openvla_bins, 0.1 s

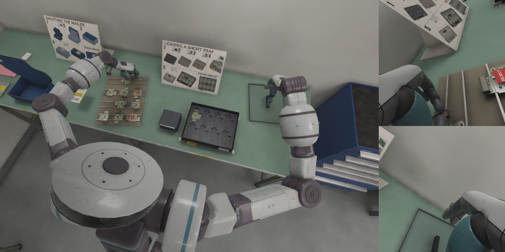R 457 -187 1034, 1 41 91, 25 -89 39, 119, tips 21 -14 152, 30 130 154, 6 130 155. L -426 -359 1358, 1 40 91, -93 34 -14, 0, tips 24 -43 133, 28 -71 136, 9 -54 86. Base. Camera 1112, -1 -41 -91

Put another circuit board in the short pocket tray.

128 128 128 128 128 128 255 128 128 128 128 128 128 128 128 128 128 128 128 128 128 128 0 128 128 128 128 128 128 128 128 128 128 128 128
